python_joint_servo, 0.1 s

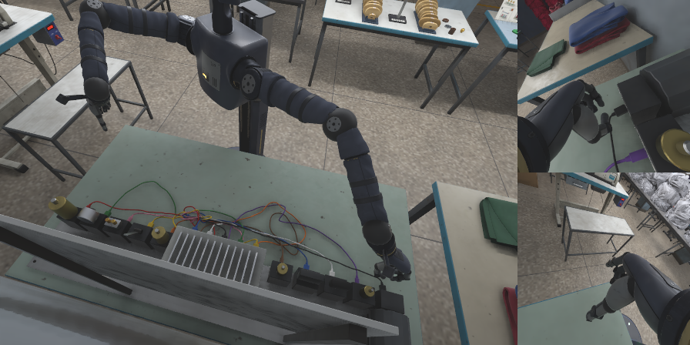R joints 110 22 -117 94 -91 103 -15, 544 -179 142, 16 -1 -99, -10 -99 0, 72, tips 15 -13 123, 15 105 124, 6 44 74, -10 40 66, -21 39 59. L joints 25 102 -81 48 -83 39 -84, 138 936 56, 20 16 -97, 62 -78 0, 5, tips 17 -32 106, 18 -62 108, 7 -43 74, -10 -40 66, -21 -39 60. Torso joints 650. Base. Camera 583 766 862, -41 -40 -82, -75 66 5
right.servo_j([1.923, 0.376, -2.038, 1.644, -1.583, 1.805, -0.263])
right.gripper.move(0.072)
right.move_thumb(0.015, -0.013, 0.123)
right.move_index(0.015, 0.105, 0.124)
right.move_middle(0.006, 0.044, 0.074)
right.move_ring(-0.010, 0.040, 0.066)
right.move_little(-0.021, 0.039, 0.059)
left.servo_j([0.443, 1.778, -1.420, 0.839, -1.448, 0.681, -1.462])
left.gripper.move(0.005)
left.move_thumb(0.017, -0.032, 0.106)
left.move_index(0.018, -0.062, 0.108)
left.move_middle(0.007, -0.043, 0.074)
left.move_ring(-0.010, -0.040, 0.066)
left.move_little(-0.021, -0.039, 0.060)
torso.move(0.650)
base.move(0.000, 0.000, 0.000)

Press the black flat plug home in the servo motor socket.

right.gripper.move(0.071)
left.servo_j([0.440, 1.757, -1.405, 0.814, -1.458, 0.694, -1.456])
